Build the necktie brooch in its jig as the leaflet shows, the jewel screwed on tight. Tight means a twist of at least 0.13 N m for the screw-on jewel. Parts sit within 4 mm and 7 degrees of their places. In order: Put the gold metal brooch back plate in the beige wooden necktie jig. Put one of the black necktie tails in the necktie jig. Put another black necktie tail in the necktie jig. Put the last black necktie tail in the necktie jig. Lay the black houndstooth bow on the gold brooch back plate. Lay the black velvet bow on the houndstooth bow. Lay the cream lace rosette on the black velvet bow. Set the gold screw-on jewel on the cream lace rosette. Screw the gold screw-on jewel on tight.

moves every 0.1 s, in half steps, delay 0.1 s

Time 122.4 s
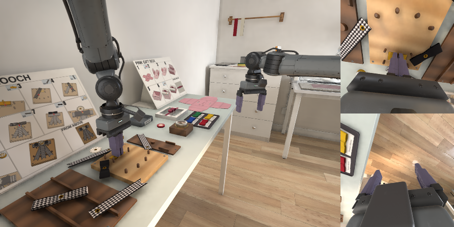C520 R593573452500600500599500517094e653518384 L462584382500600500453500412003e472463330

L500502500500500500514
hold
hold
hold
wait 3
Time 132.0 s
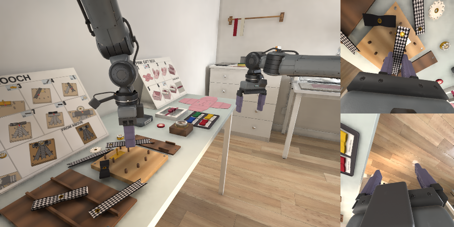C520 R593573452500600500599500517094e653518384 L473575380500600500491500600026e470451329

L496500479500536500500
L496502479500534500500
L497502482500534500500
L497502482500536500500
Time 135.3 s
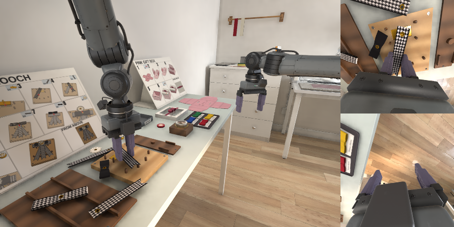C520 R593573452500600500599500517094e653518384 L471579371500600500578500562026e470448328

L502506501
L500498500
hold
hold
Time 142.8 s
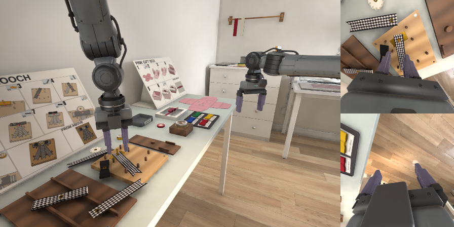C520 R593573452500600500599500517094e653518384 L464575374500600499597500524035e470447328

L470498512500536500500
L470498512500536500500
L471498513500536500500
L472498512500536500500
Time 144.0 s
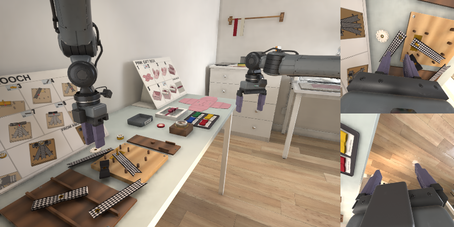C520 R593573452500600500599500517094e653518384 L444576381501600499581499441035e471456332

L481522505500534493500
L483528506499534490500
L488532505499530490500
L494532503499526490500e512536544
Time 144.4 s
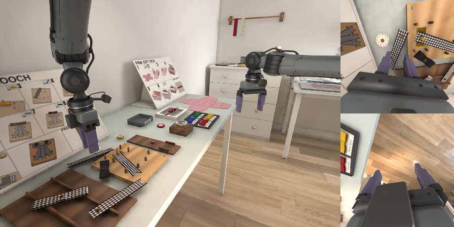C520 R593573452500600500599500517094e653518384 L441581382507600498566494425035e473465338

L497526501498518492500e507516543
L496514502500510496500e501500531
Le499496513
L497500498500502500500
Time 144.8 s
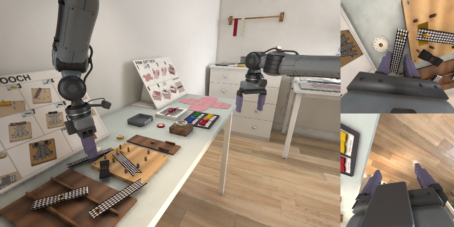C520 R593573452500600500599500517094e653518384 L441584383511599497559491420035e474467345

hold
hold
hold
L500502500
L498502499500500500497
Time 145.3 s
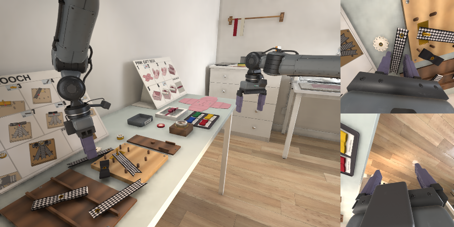C520 R593573452500600500599500517094e653518384 L440585382511599497558491419035e474467345

L498504499
L498504499
L500504500
L500506500
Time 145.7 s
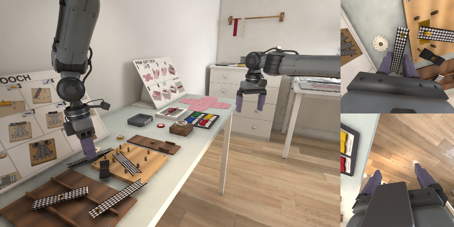C520 R593573452500600500599500517094e653518384 L440586382511599497558491419032e474468346

L501508498
L501506498
L499506497
L498506499
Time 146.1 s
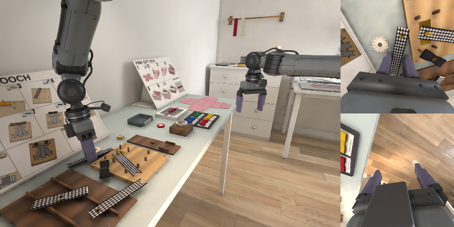C520 R593573452500600500599500517094e653518384 L440587382511599497558491419032e475469347

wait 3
L502502501500500500496
hold
L500500500500500500496
hold
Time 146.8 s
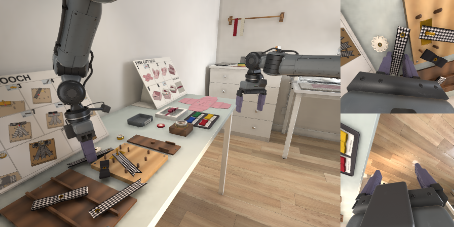C520 R593573452500600500599500517094e653518384 L440587382511599497558491419032e475469347

hold
L500500500500500500496
hold
L500500500500500500496
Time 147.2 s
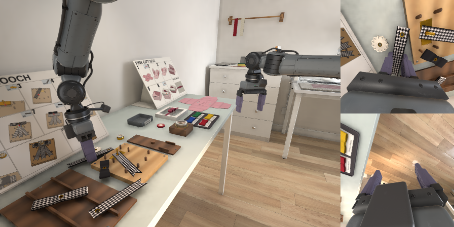C520 R593573452500600500599500517094e653518384 L440587382511599497558491419026e475469347

hold
L500500500500500500496
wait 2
L502488501500500500504
L502472504500498500500
L499456502499490502500
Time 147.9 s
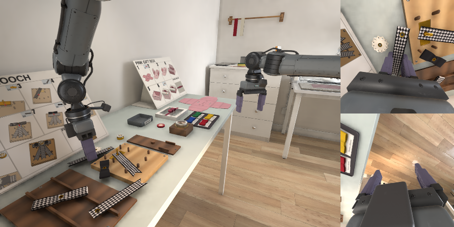C520 R593573452500600500599500517094e653518384 L440585382511599497559491420026e474467345

L502450501497482501500
L509462501497474501500
L515482502498468503500
L519492499499466506500
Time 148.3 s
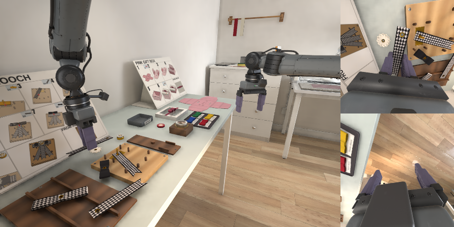C520 R593573452500600500599500517094e653518384 L443577383509600497575491435025e472460340

L519496499499466506500
L519496499499464506500
L521496500499464506500
L523496500500466504500
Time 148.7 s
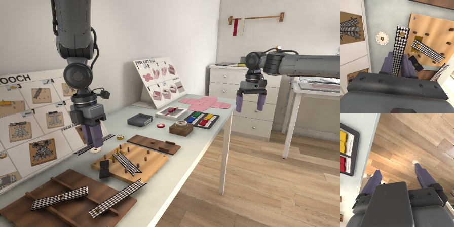C520 R593573452500600500599500517094e653518384 L446576382505600498589494454025e471457336

L523498500500466504500
L522498499500464504500
L522496499500464504500
L522498499500466504500
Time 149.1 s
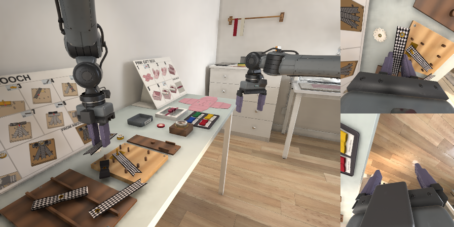C520 R593573452500600500599500517094e653518384 L451575382502600499598498480025e470454333

L522500499501466503500
L521500500501464503500
L519498499501464503500
L521498500500464500500
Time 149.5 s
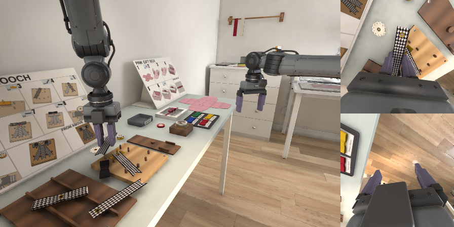C520 R593573452500600500599500517094e653518384 L456575382500600500599500510025e470452332

L522500499500466500500
L524500498500466500500
L525502496500464500500
L524502498500464500500
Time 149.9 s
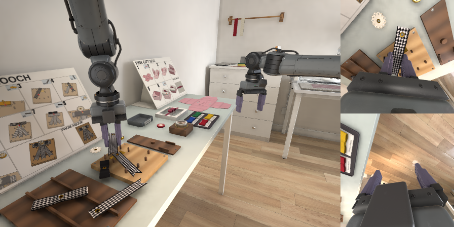C520 R593573452500600500599500517094e653518384 L462575381500600500593500536025e470451331

L524500498500464500500
L523500500500464500500
L522502499500466500500
L522504499500466500500
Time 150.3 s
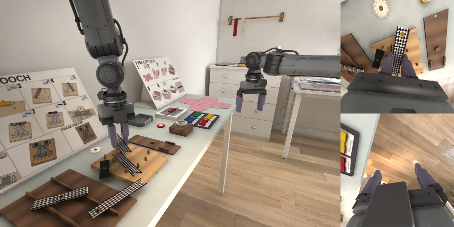C520 R593573452500600500599500517094e653518384 L466575381500600500582500557025e470451331

L521502500500464500500
L521500500500464500500
L522500499500466500500
L522502499500466500500
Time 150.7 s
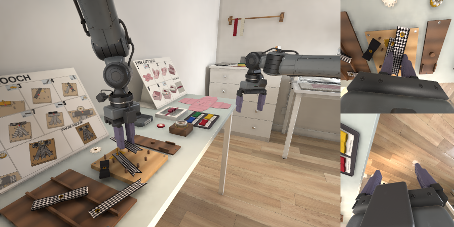C520 R593573452500600500599500517094e653518384 L471576381500600500561500579025e470451330

L521502500500464500500
L519504499500464500500
L515504497500464500500
L514504496500466500500
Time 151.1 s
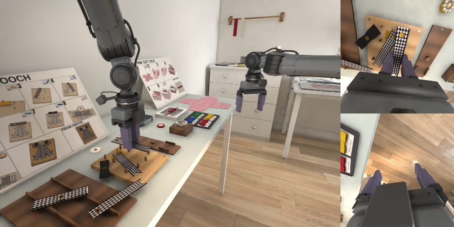C520 R593573452500600500599500517094e653518384 L475576381500600500537500593025e470452330

L510506499500466500500
L507508500500468500500
L504508500500472500500
L503506499500482500500
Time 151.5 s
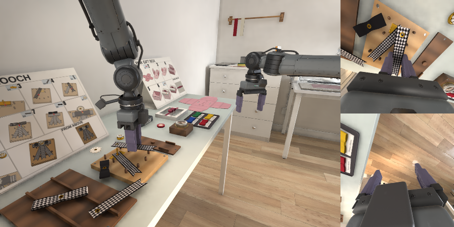C520 R593573452500600500599500517094e653518384 L477578381500600500517500599025e470453331

L502506501500490500500
L500504500500494500500
hold
hold
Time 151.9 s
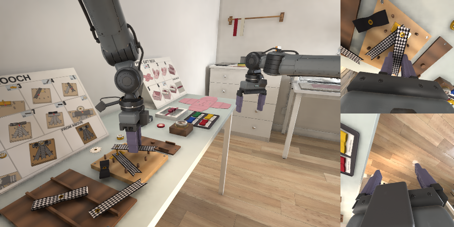C520 R593573452500600500599500517094e653518384 L477579381500600500511500599025e470454331

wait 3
L498502499
L497502501
L499502502
L499502502
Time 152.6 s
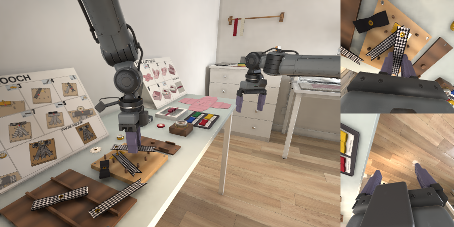C520 R593573452500600500599500517094e653518384 L476579381500600500512500599025e470454331

L500502500
L501502498
L501502498
L500502500
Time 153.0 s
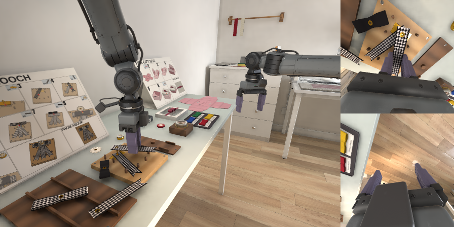C520 R593573452500600500599500517094e653518384 L476579381500600500512500599025e470454331

L502504501
hold
L500502500
L497500501
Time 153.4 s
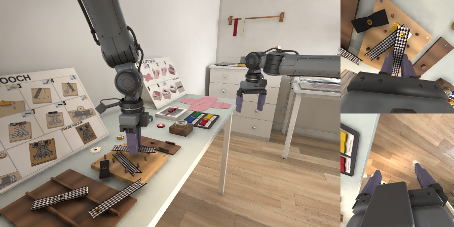C520 R593573452500600500599500517094e653518384 L477580381500600500512500599025e471455331

hold
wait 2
L500502500
hold
L500502500
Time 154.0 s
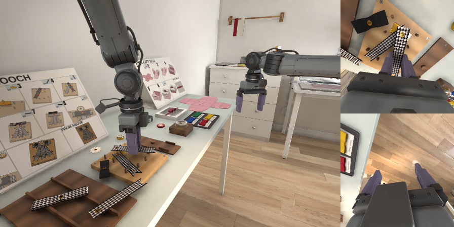C520 R593573452500600500599500517094e653518384 L476580381500600500512500599025e471455331

L500502500
L500504500
L500504500
L500504500
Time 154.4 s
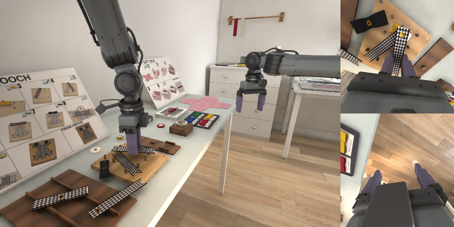C520 R593573452500600500599500517094e653518384 L476581381500600500512500599025e471455331

L501504498
hold
hold
hold
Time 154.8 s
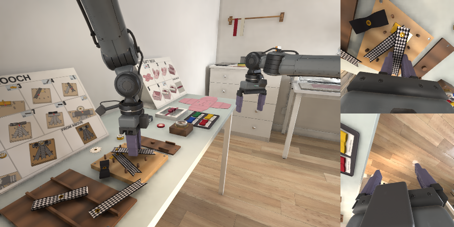C520 R593573452500600500599500517094e653518384 L476581381500600500512500599025e471456331

hold
L500500500
L500502500
L500504500
L502506501
L500506500
L499506497
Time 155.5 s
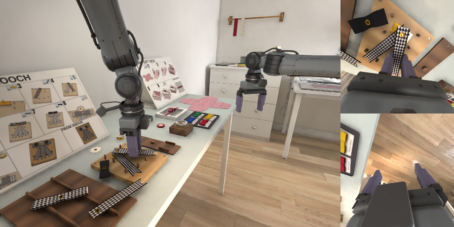C520 R593573452500600500599500517094e653518384 L477582381500600500512500599025e471457332

L499506497
L500506500
L501506503
L501506503
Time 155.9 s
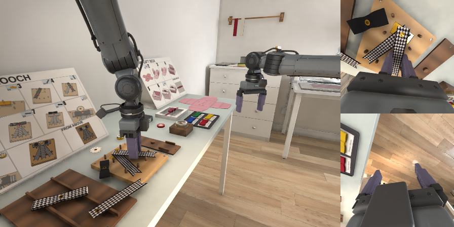C520 R593573452500600500599500517094e653518384 L477584380500600500512500599025e471458332

hold
L500502500
L500502500
hold
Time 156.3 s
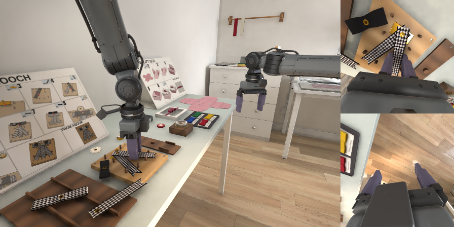C520 R593573452500600500599500517094e653518384 L477585381500600500512500599025e471458332

L500502500
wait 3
L500500500500500500514
L500500500500500500505
hold
hold
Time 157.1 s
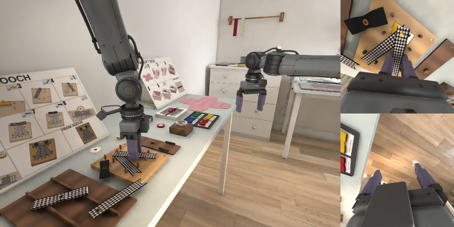C520 R593573452500600500599500517094e653518384 L477585381500600500512500599025e471458332

hold
hold
hold
hold
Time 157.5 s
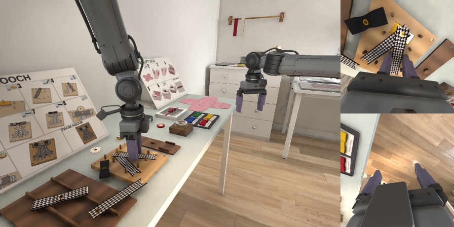C520 R593573452500600500599500517094e653518384 L477585381500600500512500599030e471458332

L498488499
L498478499500498500500
L500472493500490500500
L499470481500482500500
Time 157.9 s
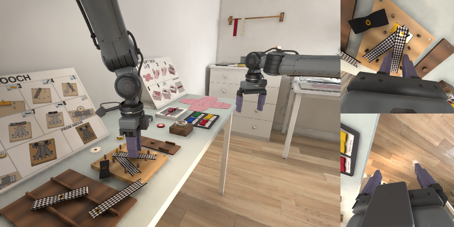C520 R593573452500600500599500517094e653518384 L476581380500600500508500600030e471455331

L499480467500474500500
L497494454500470500503
L500500444498468499500
L499500442500468500500
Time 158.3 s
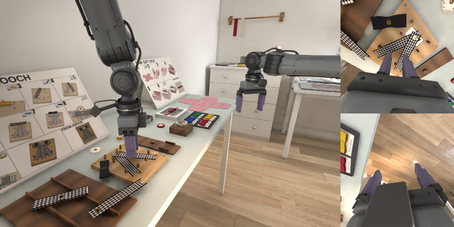C520 R593573452500600500599500517094e653518384 L476578371500600500487500599031e470447328

L500500440500468500500
L500498440500468500500
L499496442500468500500
L496498442500468500500
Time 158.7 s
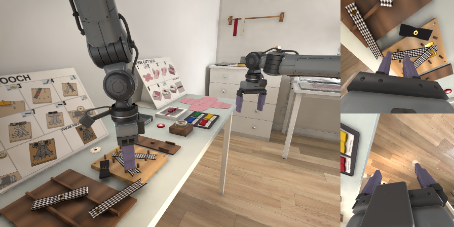C520 R593573452500600500599500517094e653518384 L476578356500600500460500592033e470440325

L498496443501468498500e503476483
L497496445500468500503e503480488
L499500451500468500500e502484492
L499506453500468500500
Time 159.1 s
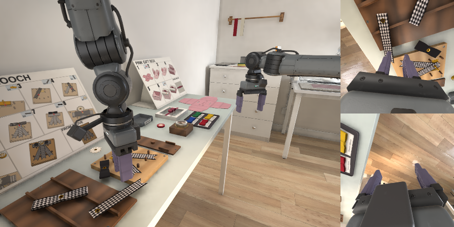C520 R593573452500600500599500517094e653518384 L475577346500600500441500581033e470436323

L502516462500472500500
L499524467499476502500
L500524479499482502500
L500518488500490500500
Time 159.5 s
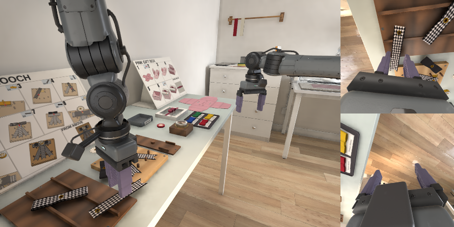C520 R593573452500600500599500517094e653518384 L475582339499600499427500569036e470438323

L500510496500496500500
hold
hold
hold
L500502500
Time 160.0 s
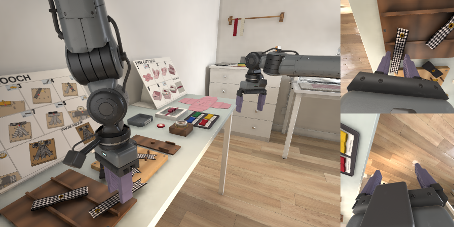C520 R593573452500600500599500517094e653518384 L475583338499600499426500567036e470439323

L500504500500500500497
L500508500
L500512500
L502510501
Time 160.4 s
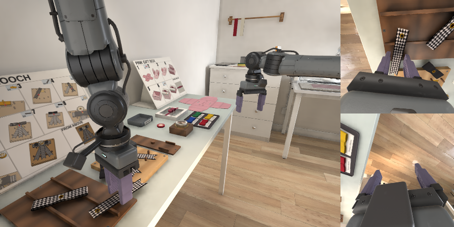C520 R593573452500600500599500517094e653518384 L475585338499600499426500567033e470441323

L501504503
hold
hold
hold
L500500500500500500495
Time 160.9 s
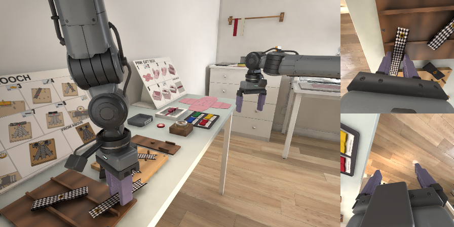C520 R593573452500600500599500517094e653518384 L475585339499600499426500567033e470441323

hold
hold
L501500498500500500495
hold
L500500500500500500495
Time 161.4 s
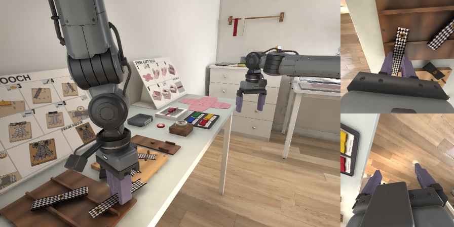C520 R593573452500600500599500517094e653518384 L475585338499600499426500567026e470441323

hold
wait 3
L502490501500500500504
L502478501500504500500
L500468507500512500500
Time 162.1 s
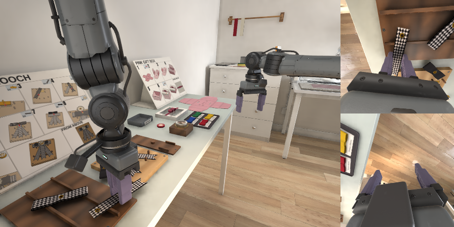C520 R593573452500600500599500517094e653518384 L476584339499600499426500567025e470439323

L500468516500522500500
L499478525498530499500
L500488532498534499500
L499494534501536498500
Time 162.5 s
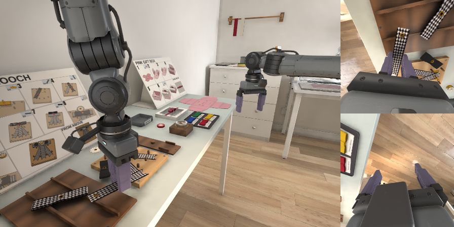C520 R593573452500600500599500517094e653518384 L475578344499600499443501582025e470436323

L498496536501536498500
L498498536500534500500
L497498537500534500500
L498498538500536500500
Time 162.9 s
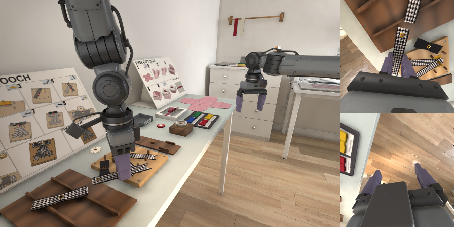C520 R593573452500600500599500517094e653518384 L475577352500600499467500594025e470437324

L498498538500536500500
L500498539500534500500
L501498538500534500500
L500498535500536500500
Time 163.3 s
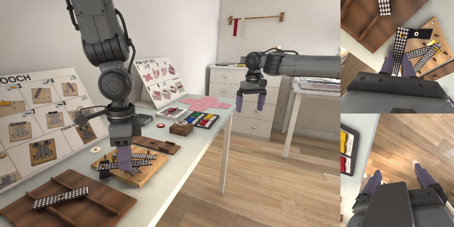C520 R593573452500600500599500517094e653518384 L475577359500600499490501599025e470441325

L500498535500536500500
L499500537500534500500
L498500536500534500500
L498500536501536498500
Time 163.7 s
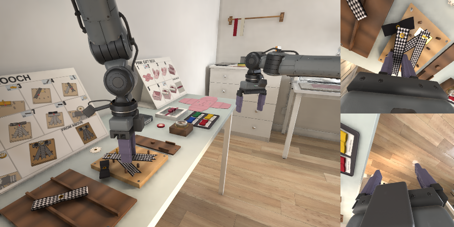C520 R593573452500600500599500517094e653518384 L475576367500600499517501599025e470444326

L499502534501536498500
L497504529500532500500
L499506522500526500500
L498508515500518500500
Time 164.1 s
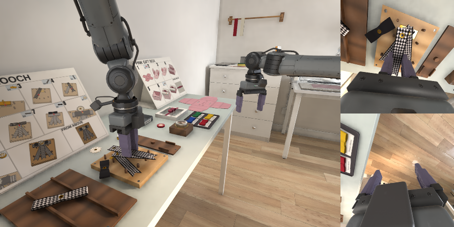C520 R593573452500600500599500517094e653518384 L475577374500600500541500591025e470449328

L499508509500512500500
L500504504
hold
hold
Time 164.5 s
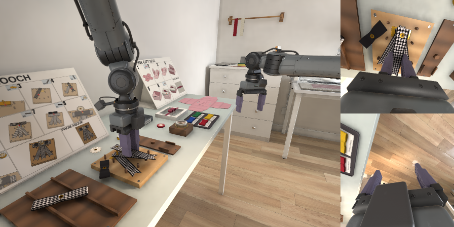C520 R593573452500600500599500517094e653518384 L474578375500600500548500588025e470450329

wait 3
L501500498
hold
L500502500
L500502500
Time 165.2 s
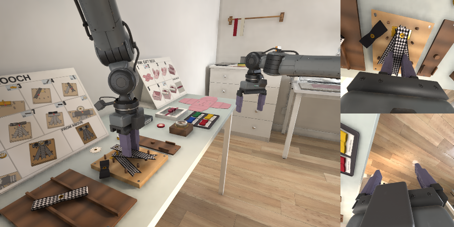C520 R593573452500600500599500517094e653518384 L474579375500600500548500588025e470450329

L500502500
L500504500
hold
L502502501
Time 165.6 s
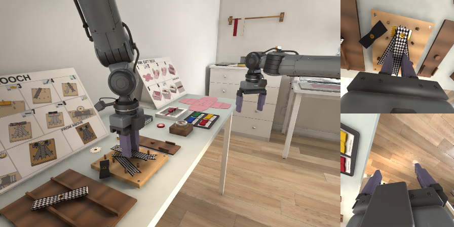C520 R593573452500600500599500517094e653518384 L475579375500600500548500588025e470451329

hold
L500500500
hold
L498502499
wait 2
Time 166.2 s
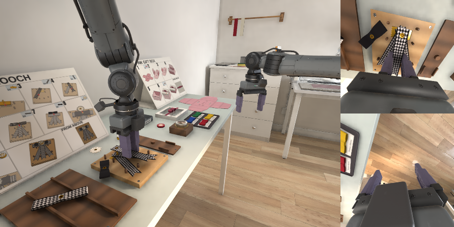C520 R593573452500600500599500517094e653518384 L474579375500600500548500588025e470451329

hold
L500502500
L500504500
L500504500
hold
L500502500
